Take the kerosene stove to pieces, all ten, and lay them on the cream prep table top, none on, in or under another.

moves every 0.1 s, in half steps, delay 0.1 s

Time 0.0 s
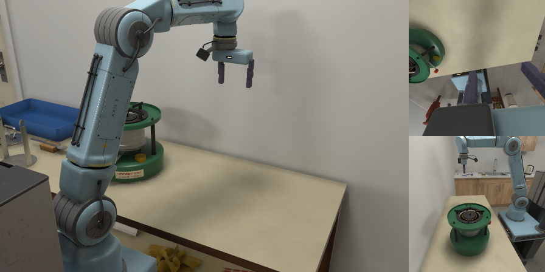C524 R513581526500600500589500454072e457536467

hold
R489504503
R472510510
R447518519500502500500
R425528529500504500487
R411534532500504500500
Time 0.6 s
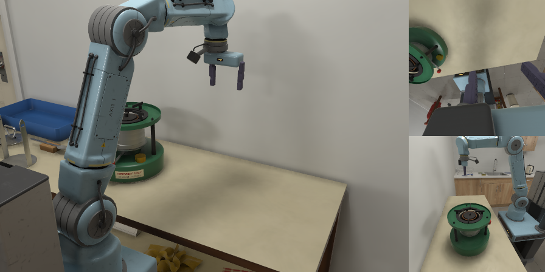C524 R505584529500600500588500453070e454535466

R408536532500504500479
R405536533500506500500
R404536534500506500479
R403534536500506500500
R405534535500506500483
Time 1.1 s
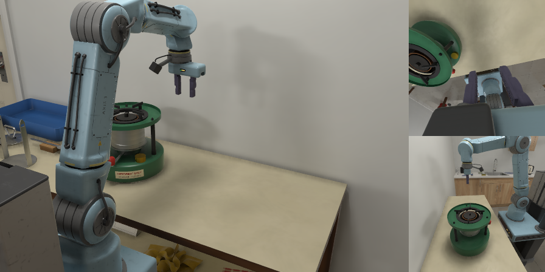C524 R479594538500600500586500449032e446533465

R407530534500504500500
R405528533500504500495
R402528533500506500500
R404528534
R407528534501504501500
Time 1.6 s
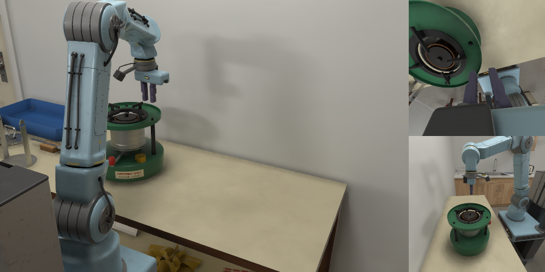C524 R450603548501600500583500444020e440534470

R408526532
R419522526500502500500
R437518521
R461510513
R482504505
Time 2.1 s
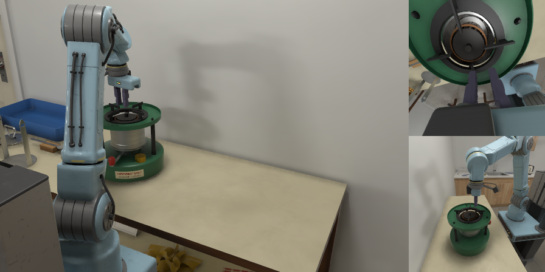C524 R432608555500600500582500443020e436536475

hold
hold
R500500500
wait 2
R496512499
R489530501500502500500
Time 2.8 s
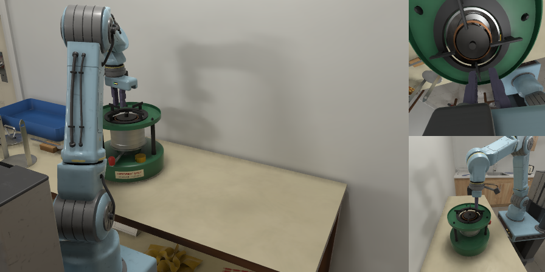C524 R430609555500600500582500443020e435536476

R489542501
R493546499500502500489
R500536497
R506524497
R507510495
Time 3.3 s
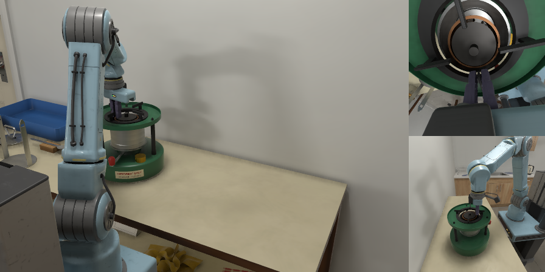C524 R429619555500600500581500442008e435537479

hold
R501500499
R501500501500500500492
hold
R500500500
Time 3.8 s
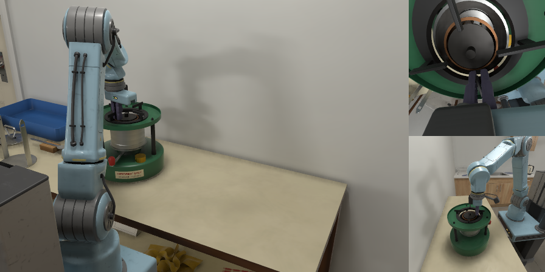C524 R430620554500600500581500442004e435537479

hold
hold
hold
hold
hold
R501482499
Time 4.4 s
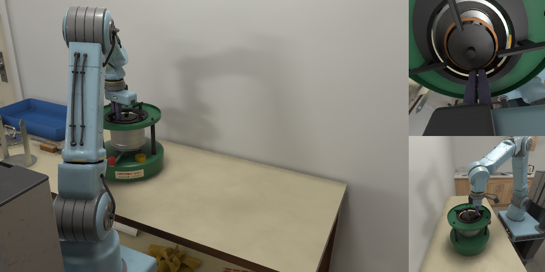C524 R430620554500600500581500442003e435537479

R501466499
R501458499
R500462500
R500476500
hold
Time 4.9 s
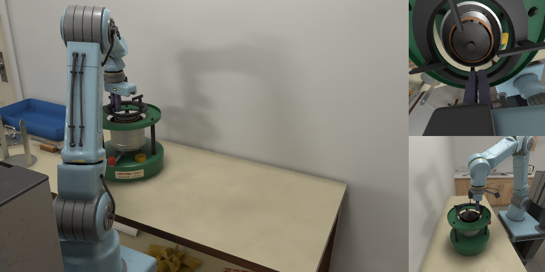C524 R430611554500600500581500442003e435536476

hold
hold
R516496485
R535494470
R557492452
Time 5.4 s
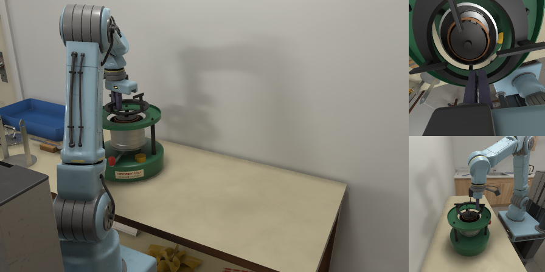C524 R432611552500600500581500442003e435536475

R571494440
R580496430
R582498428
R582502431
R582506431
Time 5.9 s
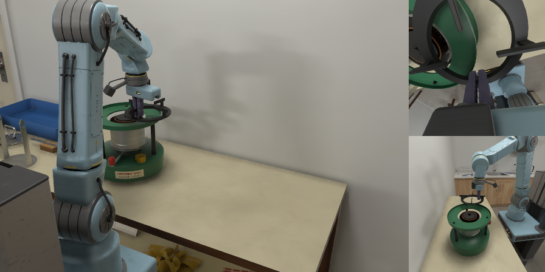C524 R455610533500600500581500442003e438531458

R579510431
R579514431
R579518431
R578522433
R575524433
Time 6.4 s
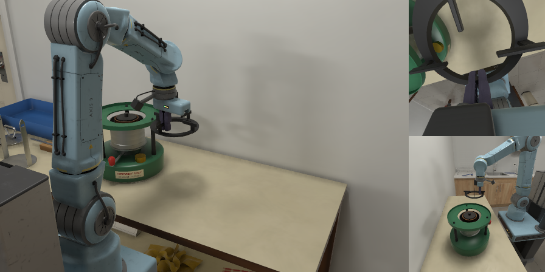C524 R476615514500600500581500442003e439530450

R575528433
R576532431
R578536433
R578540433
R578544436
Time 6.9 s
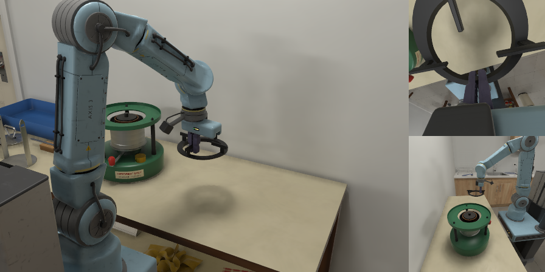C524 R497624496500600500581500442003e444531451

R574544437
R572542436
R572544436
R572548436
R568554437
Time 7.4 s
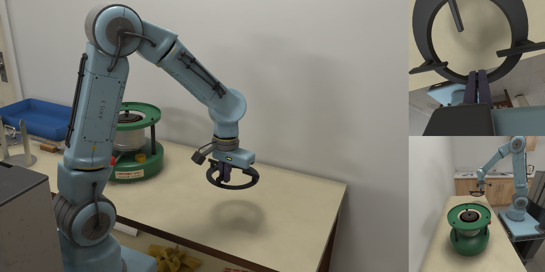C524 R517637478500600500581500442003e458534457

R564556442
R564560445
R566562446
R560568449
R555570455
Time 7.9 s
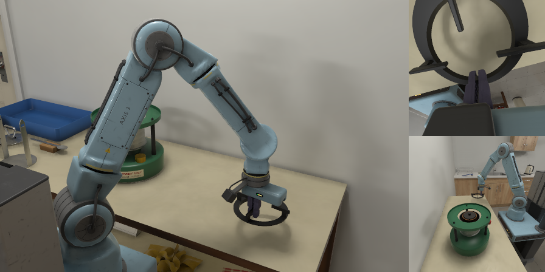C524 R533652464500600500581500442003e475541459

R541564467
R527552479
R514532491
R507514498
hold
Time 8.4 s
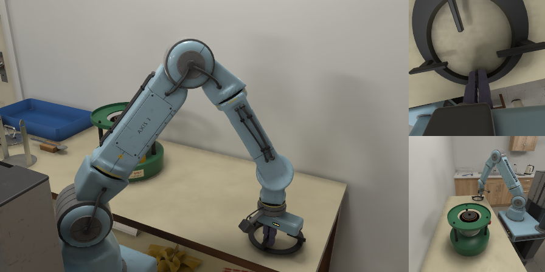C524 R541665457500600500581500442003e491550459

hold
R496504504500500500514
R493504507
hold
hold
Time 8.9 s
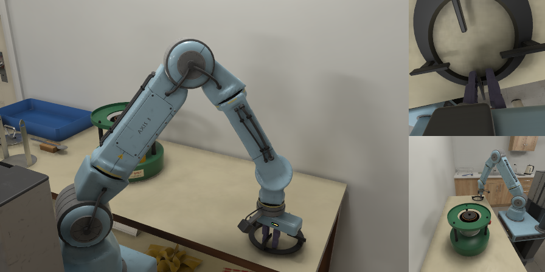C524 R541666458500600500581500442020e491550459

hold
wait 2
R499478499
R497456500
R486446509
R474446522500498500500
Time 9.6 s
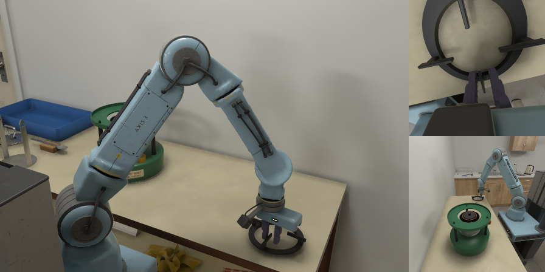C524 R540661458500600500581500442020e487548459

R456444539
R443442551500496500500
R435444557
R429448560501496501500
R431450561500496503500
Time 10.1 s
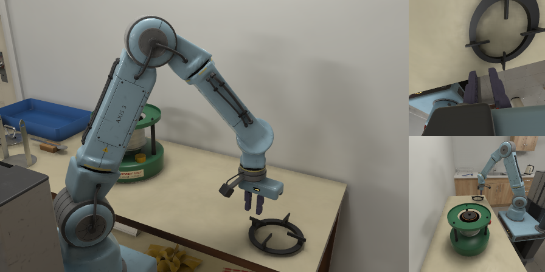C524 R526644471501600500583500444020e465536458

R432448563499496501500
R429452563500494500500
R428454561500494500500
R428456564501494501500
R427460566500494503500
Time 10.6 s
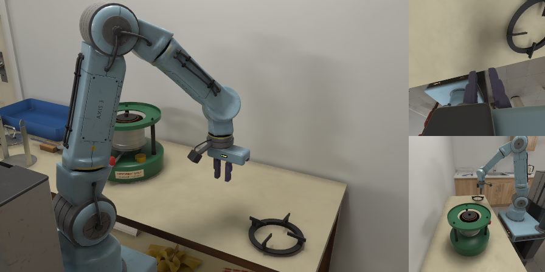C524 R506631488501600500585500448020e448531453

R425462564499494501500
R424464566500494500500
R424468566
R424468569501496501500
R424470569500494500500
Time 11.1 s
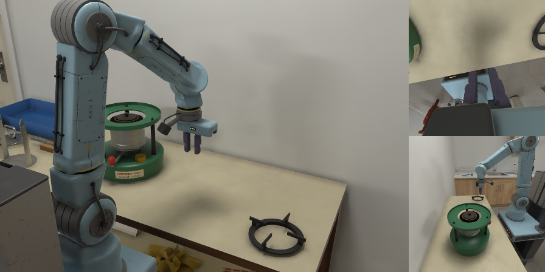C524 R488622504500600500587500451020e441530450

R424474566500494500500
R420476567500494503500
R418476569500494503500
R421480569500494500500
R424486569500494500500
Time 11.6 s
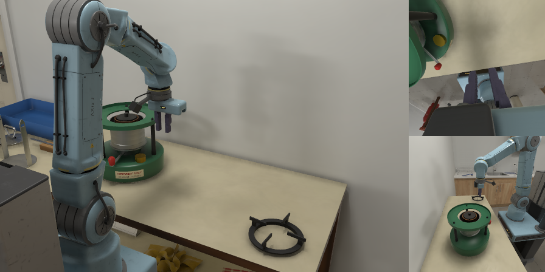C524 R464614524500600500590500457020e438531454

R421488569501494501500
R418488569501494501500
R420490567500496500500
R422492570500496500500
R422494570
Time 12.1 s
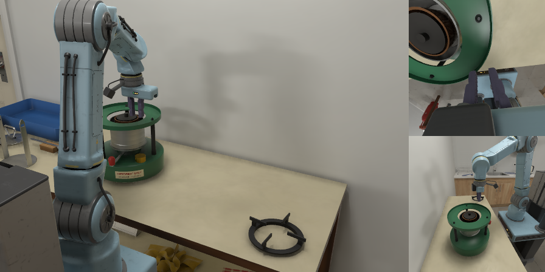C524 R442611543500600500592500461020e437533467

R420494570501496501500
R417498570501496501500
R418502569500496500500
R421502566
R426502563
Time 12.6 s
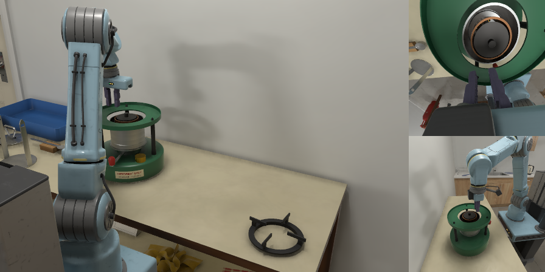C524 R422610560500600500593500464020e434539482

R439502552
R455502540
R476502524
R491502510
hold
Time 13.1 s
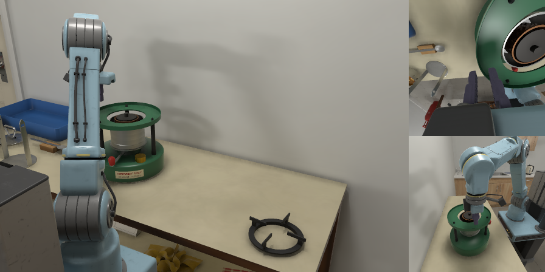C524 R408610573500600500593500464020e428546495

hold
R497516503
R495534506500498500500
R495544506
R499540501500500500489
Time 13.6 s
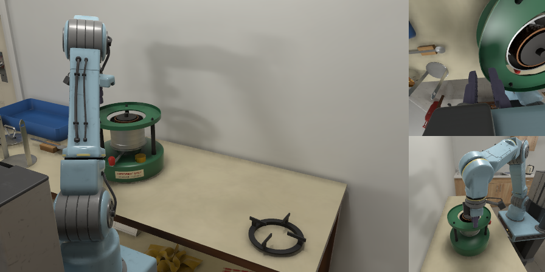C524 R407614573500600500594500465020e428547496

R504528498
R510516498
hold
R503502500
R501500499
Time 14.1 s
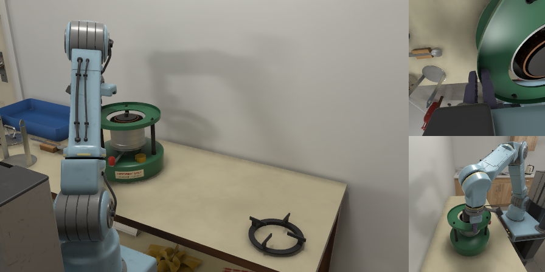C524 R408620573500600500594500465008e428548497

R501500499500500500492
hold
hold
hold
hold
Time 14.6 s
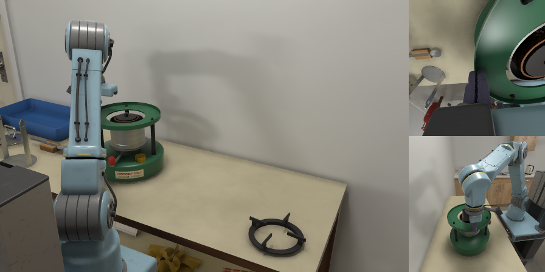C524 R409620573500600500594500465002e429547497

hold
hold
hold
R493480502
R493460502
R493452502
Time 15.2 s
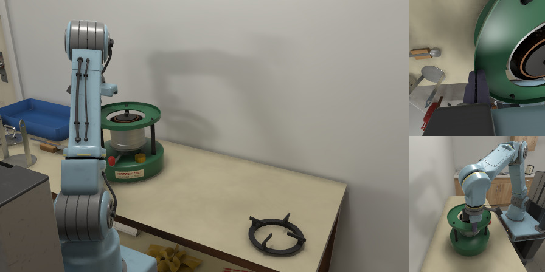C524 R409619573500600500594500465001e429547497

R493458502
R492472500500498500500
hold
hold
hold
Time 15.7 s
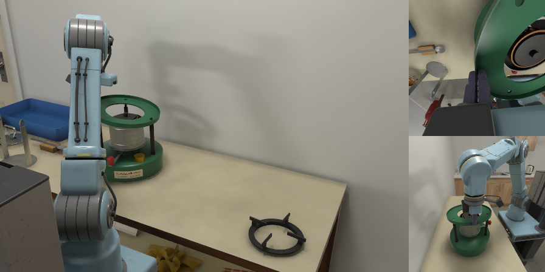C524 R409611573499600500594501465002e429546495

R514490494
R538484486
R568480476
R586480471
R595484467
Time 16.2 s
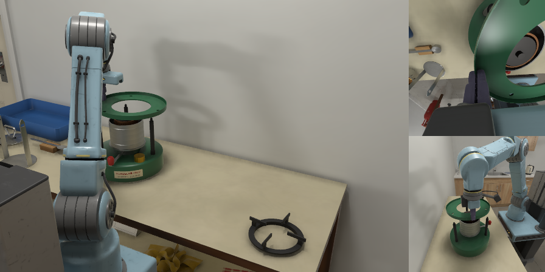C524 R419609569499600501594501465001e434542489

R599492466
R599500466
R600504467
R599508466
R598512467
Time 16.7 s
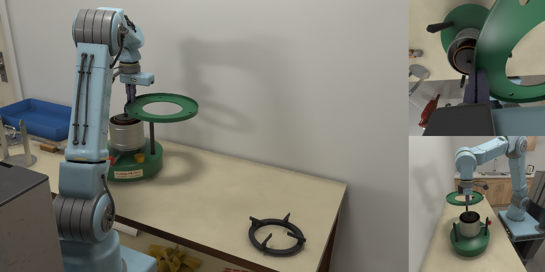C524 R446608560499600501594501466001e442538480

R595516465
R592520465
R593524466
R593530469
R593536469
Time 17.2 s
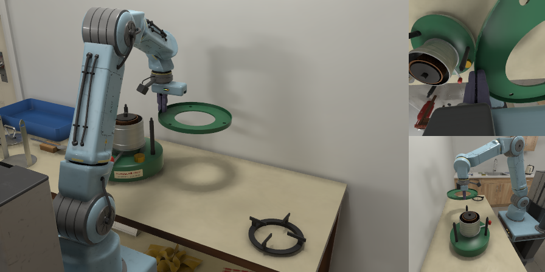C524 R472614551499600501594501466001e450538477

R593538469
R592544468
R586546468
R588548469
R586548471
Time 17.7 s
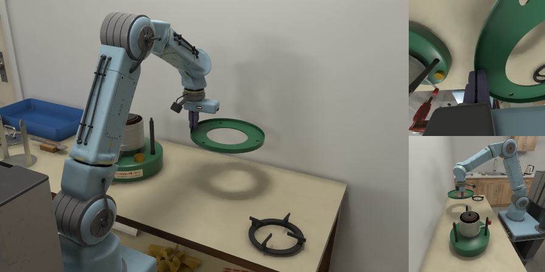C524 R497626543499600500594501466001e461542479

R584552474
R581554474
R581558474
R581562474
R577564475
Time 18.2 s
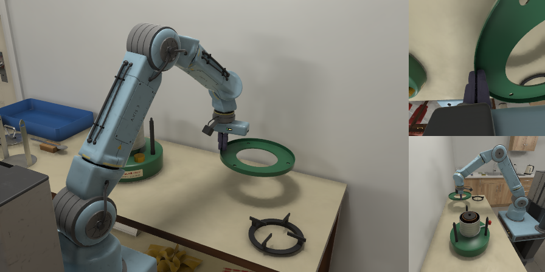C524 R519641535499600500594501466001e475550483

R573566477
R567570480
R560574482
R543564485
R528550487
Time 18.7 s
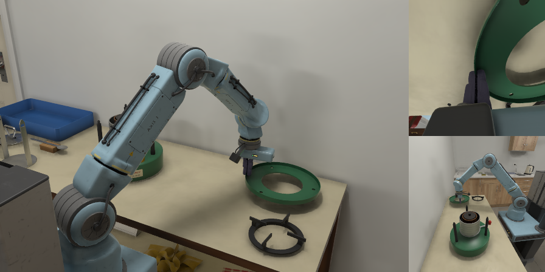C524 R536659530499600500594502466001e488559486

R513528495
R504514498
hold
R500502500
hold
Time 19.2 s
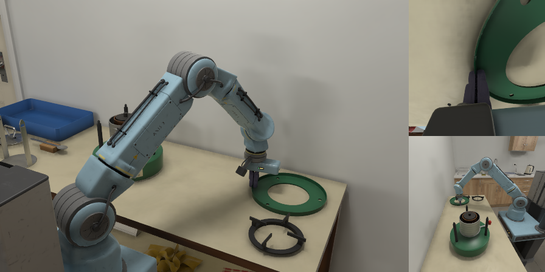C524 R540667529500600500594500465001e492564487

hold
R496500502500500500514
R490498502500500500513
hold
hold
hold
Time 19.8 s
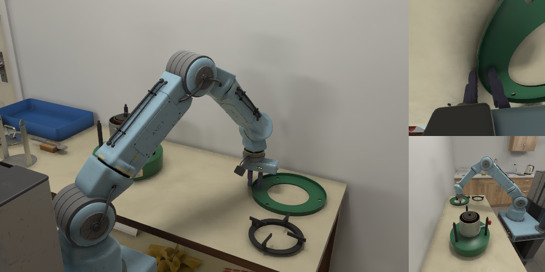C524 R539667529500600500594500465019e491563487

hold
hold
R499484501
R494464503
R476446508
R454436515500502500500
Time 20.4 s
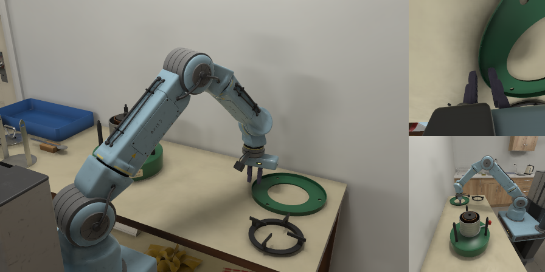C524 R537660530500600500594500465019e488560486

R439430520
R433428520500502500504
R429430522500504500500
R425434523500504500500
R422436523499504501500
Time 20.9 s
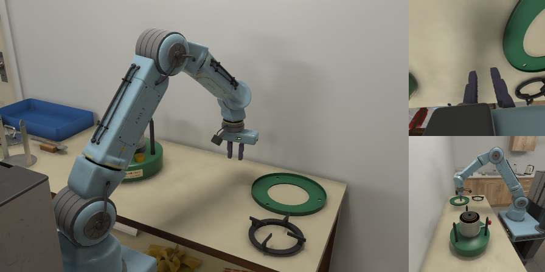C524 R518641535500600501593500462023e472548482

R420436525499504501500
R421440528
R418442531500504500500
R415446531500504500504
R412452531500504500500
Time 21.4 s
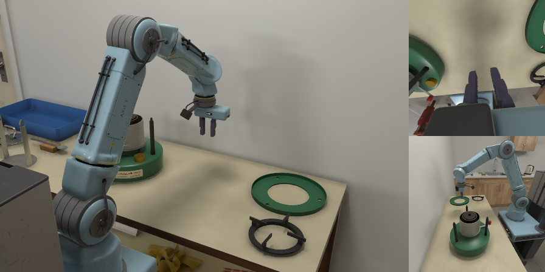C524 R498626542500600500591500459023e460542479

R409458531499504501500
R407462531
R407468531501504501500
R404472531
R404476531500502500500
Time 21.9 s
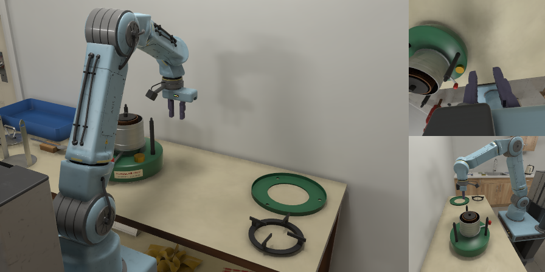C524 R470615551500600501590500456027e447538477

R404482531500502500503
R404486531500504500503
R405492535499504501503
R405498535499502501496
R411502532
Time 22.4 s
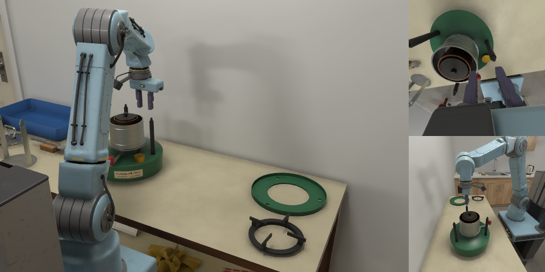C524 R444611560500600500588500453028e439539482

R426500525
R447502519
R472502510
R489500503
hold
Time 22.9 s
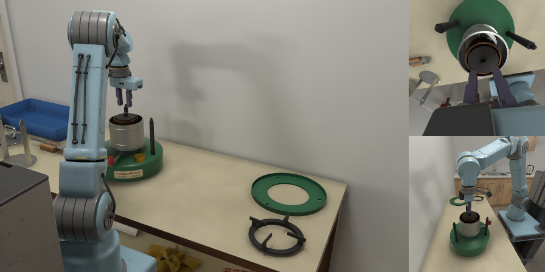C524 R432612565500600500588500453026e436541486

hold
hold
R503516500
R503532500
R503536500
R503532500500500500489
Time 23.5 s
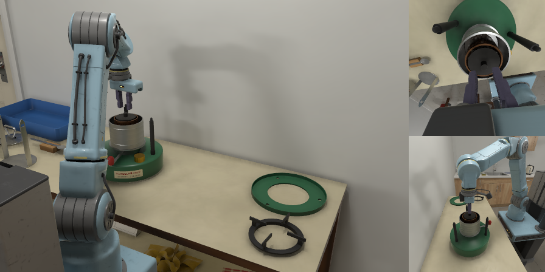C524 R432616565500600500588500453026e436541487

R507524498
R508516497
R506506497
hold
hold
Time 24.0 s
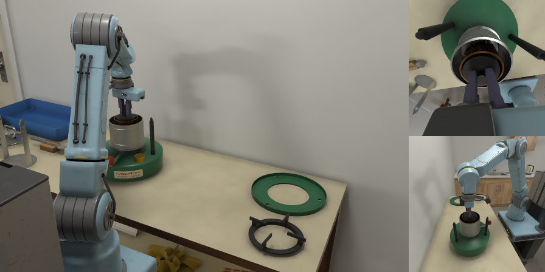C524 R434621564500600500588500453015e437542488

R500498500500500500485
R500500500
hold
hold
hold
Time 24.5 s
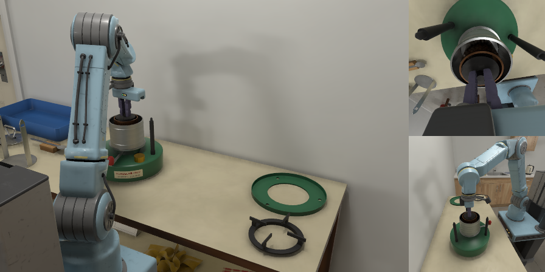C524 R434620564500600500588500453011e437542487

hold
hold
hold
R500482500
R500466500
R499460499
